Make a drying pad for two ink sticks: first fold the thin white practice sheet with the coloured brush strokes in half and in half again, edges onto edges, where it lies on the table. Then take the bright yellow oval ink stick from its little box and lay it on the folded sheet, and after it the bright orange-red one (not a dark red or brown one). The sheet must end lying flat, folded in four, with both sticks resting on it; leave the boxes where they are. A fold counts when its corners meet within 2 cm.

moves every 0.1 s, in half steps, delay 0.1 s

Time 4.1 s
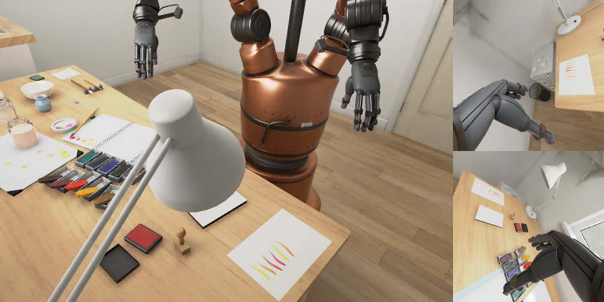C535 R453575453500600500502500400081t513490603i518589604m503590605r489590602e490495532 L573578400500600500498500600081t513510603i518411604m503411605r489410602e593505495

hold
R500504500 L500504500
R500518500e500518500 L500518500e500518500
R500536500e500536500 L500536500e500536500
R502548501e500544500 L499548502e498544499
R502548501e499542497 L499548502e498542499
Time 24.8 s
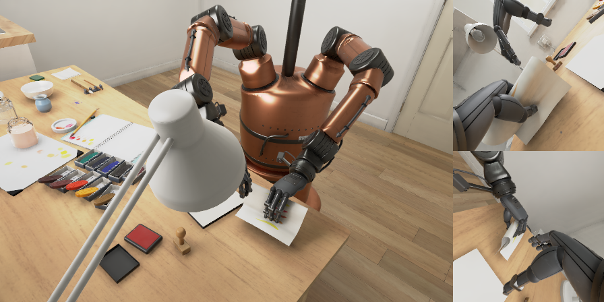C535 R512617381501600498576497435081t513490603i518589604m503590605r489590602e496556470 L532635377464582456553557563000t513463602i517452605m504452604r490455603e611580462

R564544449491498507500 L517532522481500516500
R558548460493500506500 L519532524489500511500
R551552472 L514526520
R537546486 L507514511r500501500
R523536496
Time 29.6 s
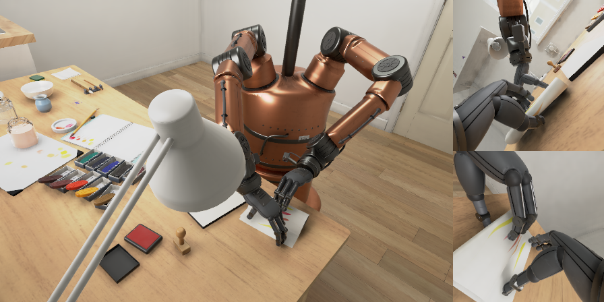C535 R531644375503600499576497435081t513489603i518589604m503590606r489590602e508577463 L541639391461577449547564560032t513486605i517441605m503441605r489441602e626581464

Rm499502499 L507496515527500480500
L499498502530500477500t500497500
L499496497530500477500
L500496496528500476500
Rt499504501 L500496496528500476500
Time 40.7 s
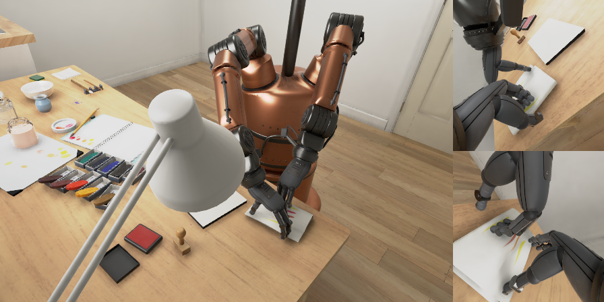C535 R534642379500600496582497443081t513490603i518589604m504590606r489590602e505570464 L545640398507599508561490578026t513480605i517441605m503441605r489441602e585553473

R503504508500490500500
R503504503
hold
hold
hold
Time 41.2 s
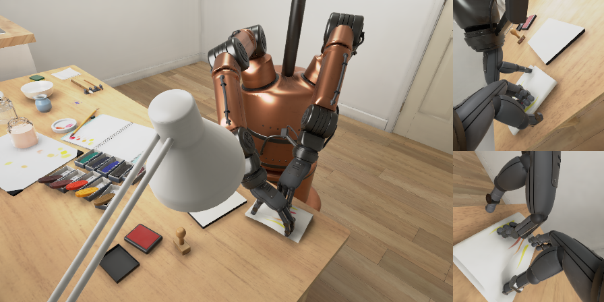C535 R535643380501600496585497448081t513490603i518589604m504590606r489590602e505571464 L545640398507599508561490578026t513480605i517441605m503441605r489441602e585553473

hold
R500502500
R500506500
R499508502
R499506502
R500506500
R500508500
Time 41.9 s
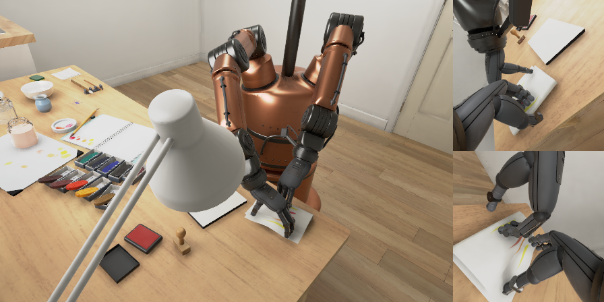C535 R535644380501600495585497448081t513490603i518589604m504590606r489590602e505572464 L545640398507599508561490578026t513480605i517441605m503441605r489441602e585553473

hold
Rt499501500
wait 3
R499508502m499499499
R499508502502500501500
Rt500502500
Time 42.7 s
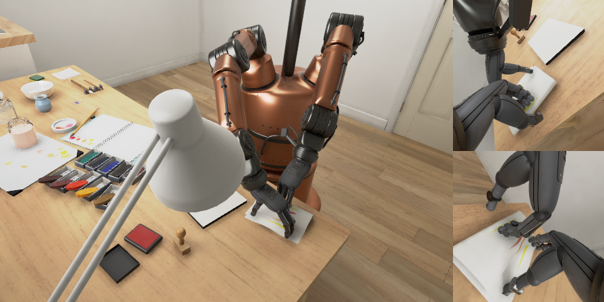C535 R535644380500600495585497448081t513489603i518589604m504590605r489590602e506572463 L545640398507599508561490578026t513480605i517441605m503441605r489441602e585553473

hold
R499508502t500503501m500499501
R500508500t500503501m500499501
Rt501505501
Rt501506501m500499501
L500500500500498500500
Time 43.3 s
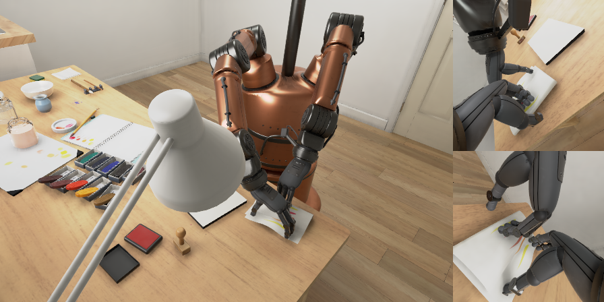C535 R535644380500600496585498448081t513489603i518589604m503590605r489590602e506573463 L545640398507599508561490578026t513480605i517441605m503441605r489441602e585553473

Rt500506501 L500504500502494501500
Rt500504501m500498501 L501508503502492501500
L503510503500494500500
Rt500503500 L505508504
Rm500498501 L503506503
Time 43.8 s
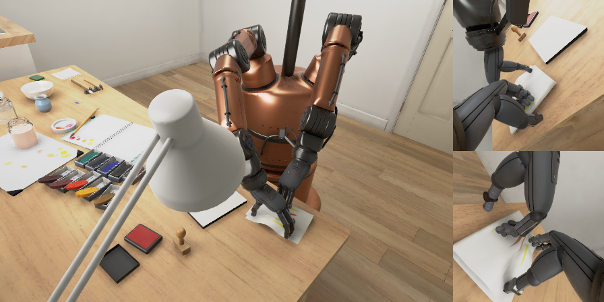C535 R535644380500600496585498448081t513491603i518589604m504590605r489590602e506573463 L546641399506599509558489581026t513480605i517441605m503441605r489441602e584552473

Rt500503501 L503504503
Rt500503501m499497501 L504502506
Rt500503501 L507502509
L507502509
L509504510
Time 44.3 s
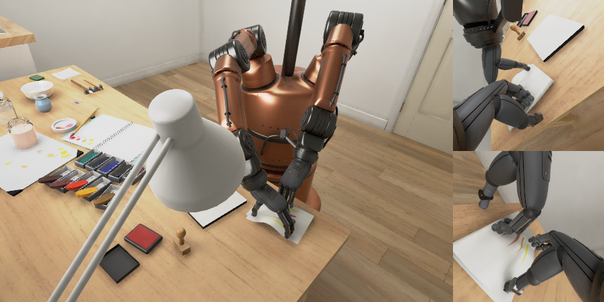C535 R535644380500600496585497448081t513492603i518589604m503590606r489590602e506573463 L547642400506599508558490581027t513480605i517441605m503440605r489441602e585551474

Rm500498500 L508504512
Rt500502500 L510504514m500504499
L510504514i500503500
L510504512i500504500m500507499
Rt498502501m498500500 L508506512i500505500m500508499
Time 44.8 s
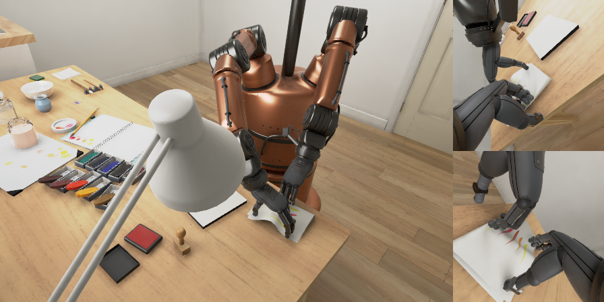C535 R535644380500600496585498448081t515493603i518589604m505588605r489590602e506573463 L549642403506600508558491581030t513480605i517438606m503436606r489441602e587548474

Rm498501500 L508506512i500506499m500508498
Rt497502501 Li500508499m500501500
Rm498501500 Lm500498500
Rt497501500 Li500501500
Rt497502500 Li500498500m500498500
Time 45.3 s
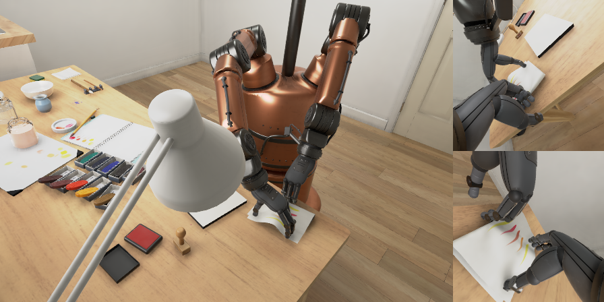C535 R535644380500600496585498448081t514493604i518589604m503589605r489590602e506573463 L550643405506599509558490581024t513480605i518444605m503443605r489441602e588547474

Rt497501499
Rt497501500m500500501 Li500498500
hold
Rt498502501
hold
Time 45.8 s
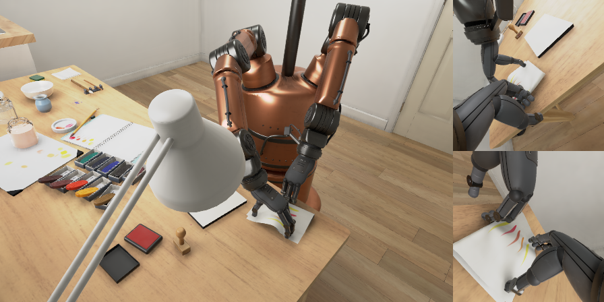C535 R535644380500600496585498448081t512492603i518589604m503590605r489590602e506573463 L550643405506599509558489581026t513480605i518441605m503441605r489441602e588547474

Rt499502500m500499500
hold
Rt500501500m501499500
Rt500502500
Rt500502501
R499510502
Rm500498501
hold
Rt500501500
hold
Rm501498500
Rt501501500
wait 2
Rt501502500
hold
Rt501502501m500497501
hold
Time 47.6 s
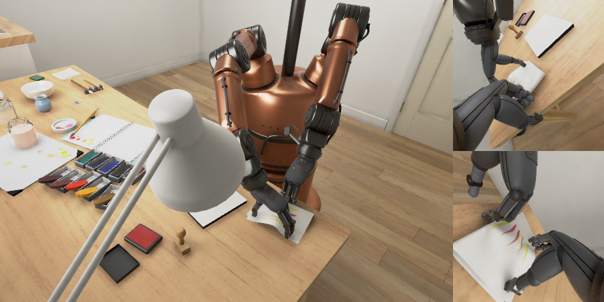C535 R535644380500600496585498448081t513492603i518589604m503590605r489590602e506573463 L550643405506599509558489581026t513480605i518441605m503441605r489441602e588547474

hold
hold
Rt501502500
Rt501501500
hold
hold
Rt501502501
Rm500497500
hold
Rt501501500
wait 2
Rt501502500m500498501
hold
Rt502501500m500498501
hold
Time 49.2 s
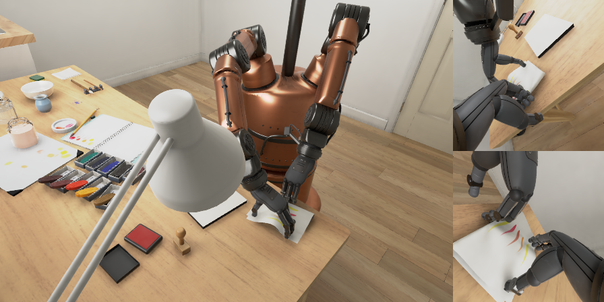C535 R535644380500600496585498448081t513493603i518589604m503590605r489590602e506573463 L550643405506599509558489581026t513480605i518441605m503441605r489441602e588547474

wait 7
L500486500
L496472499
Rm499498501 L478468496503498503500
L460474491504498506500
L444486490505498508500
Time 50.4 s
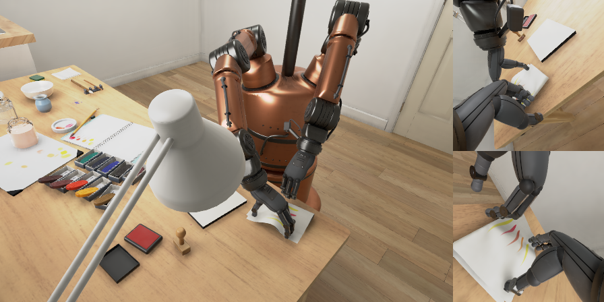C535 R535644380500600496585498448081t513493603i518589604m503589605r489590602e506573463 L547637404504599510557489581026t513480605i518441605m503441605r489441602e586546476

L440500490507500509500
L459514495
Rm500499501 L485522501501498503500
L499520504
L504518506
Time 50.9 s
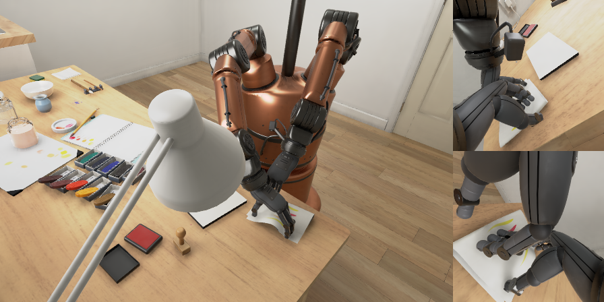C535 R535644380500600496585497448081t513493603i518589604m503590606r489590602e506573463 L537639403499599514557489581026t513480605i518441605m503441605r489441602e582552475

L506514507
Rm499499500 L507512509
L507508509
L507506511
L507504509
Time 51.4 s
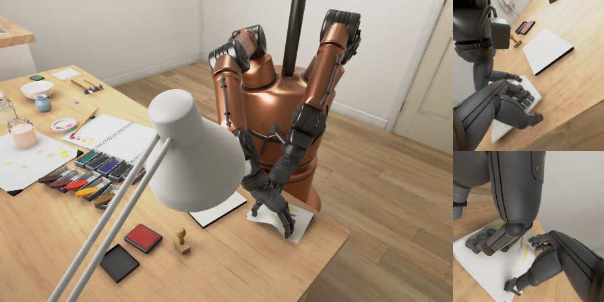C535 R535644380500600496585497448081t513493603i518589604m503590605r489590602e506573463 L538642405499599514557489582026t513480605i518441605m503441605r489441602e583551474

L507504509
Rm500499500 L506506507m500503500
L504508506
Rt498501500 L502508505m500505499
L502510505i500502500
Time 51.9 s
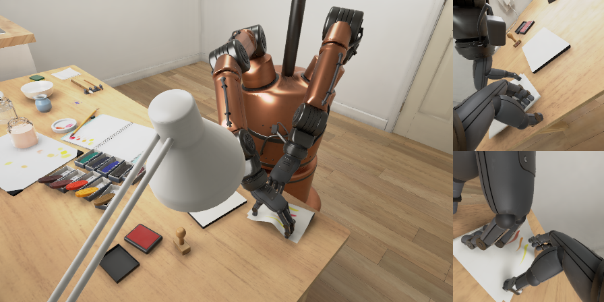C535 R535644380500600496585498448081t515492603i518589604m503589605r489590602e506573463 L539643407499599513557490582028t513480605i518440605m503438606r489441602e584549474

L502512505m500506499
Rt497502500 Li500502500m500507499
Li500502500
Rt496502500 Lm501507499
Lm501508499
Lm501508498
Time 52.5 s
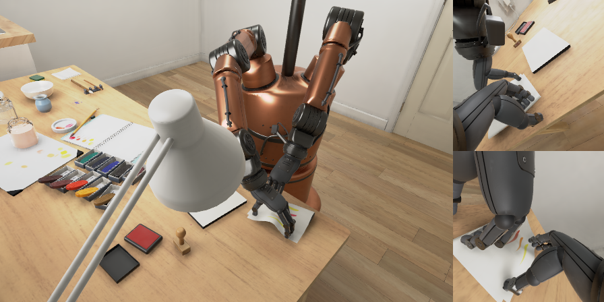C535 R535644380500600496585498448081t515493603i518589604m503589605r489590602e506573463 L539643407499599512557491582027t513480605i518441606m503439606r489441602e584550474

Rt495501501 Li500502499
Rm500500501 Lm500508498
Rt495502500 Lm500509498
R497510501500498500500t494502500
Rt494503500 L502508505
R498510499 L502504505
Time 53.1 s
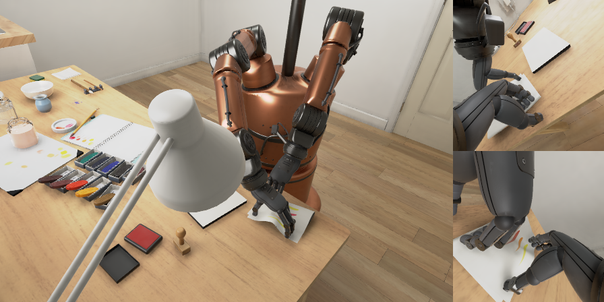C535 R535644380500600496585498448081t514493603i518589604m503589605r489590602e506573463 L539643407499599512557491582026t513480605i518442605m503440605r489441602e584550474

L502502505i500500501m500509498
L502502505
Rt494503500 Li500499500m501510497
Rm500501500 L503506503
Rt494503500 L501510503
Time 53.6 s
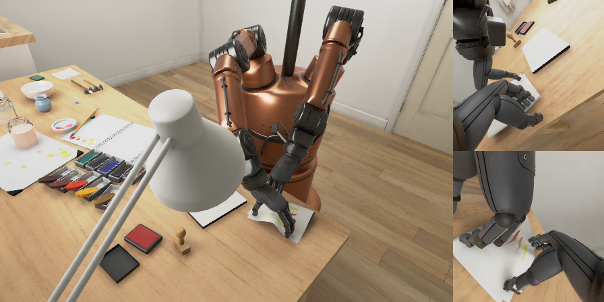C535 R535644380500600496585498448081t514493603i518589604m504589606r489590602e506573463 L539642407499599513557490582025t513480605i518442606m503443605r489441602e584549475

L502510501m500497501
L502512501m499493502
R498506499 Lm499493502
R498502499 Li500501500
R498496499 Lm500496501
